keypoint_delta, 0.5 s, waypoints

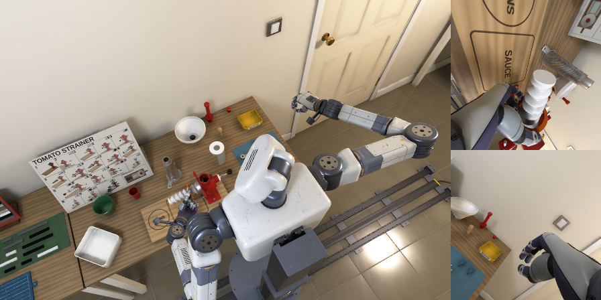R 251 1146 887, -23 93 30, -56 -38 74, 8, tips 15 35 125, 23 59 125, 6 59 125, -10 40 66, -22 39 60. L -262 1319 547, 33 -23 92, 6 -96 -26, 52, tips 16 0 125, 15 -90 126, 7 -45 63, -10 -43 56, -22 -42 51. Base. Camera 2270, -6 86 51, 100 7 0

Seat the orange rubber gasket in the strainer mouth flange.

R500500500503501496498498503t500500500i501500500m500500500r500500500l500500500 L516499507500515503502486495t500492501i500508501m500500500r500501500l501500500 B500500500
